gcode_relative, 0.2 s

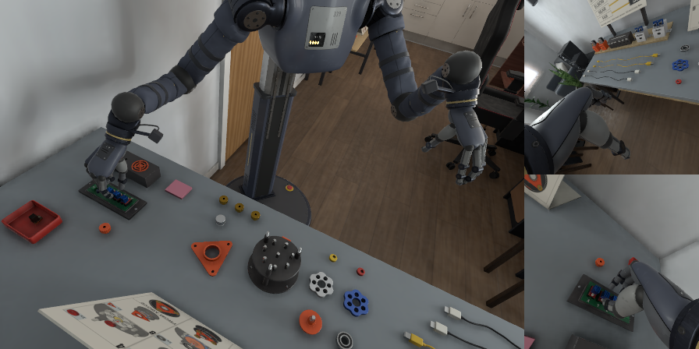R 280 -643 53, 0 0 -100, 62 -78 0, 10, tips 15 30 124, 15 66 126, 7 44 64, -10 42 58, -22 41 52. L 579 116 241, 0 0 -100, -100 0 0, 96, tips 15 12 123, 21 -106 124, 4 -106 125, -13 -107 122, -28 -104 102. Base. Camera 875 -556 675, -62 35 -70, 38 92 13

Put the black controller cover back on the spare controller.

T1 G91 G1 X-16.3 Y7.6 Z20.8 A-0.1 B-0.1 C0.5 S13.3
T1 M100 (thumb) -0.1 1.2 0.1
T1 M100 (index) 0.3 -0.9 0.1
T1 M100 (middle) 0.0 0.0 4.8
T1 M100 (ring) 0.0 0.1 3.0
T1 M100 (little) 0.4 -1.2 3.3
